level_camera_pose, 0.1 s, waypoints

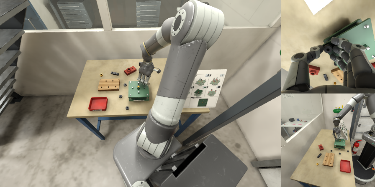R 45 671 599, 0 100 0, -54 0 -84, 27, tips 0 -26 176, 30 17 176, 0 25 179, -30 18 176. Base. Head -36 55. Camera 795, 0 82 57, 100 0 0
R511668400500600500446500416027t500500500i500500500m500500500r500500500 B500500500 E500500

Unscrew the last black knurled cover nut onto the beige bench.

R511668400500600500444500417032t500498500i500504501m500503500r500504501 E502500
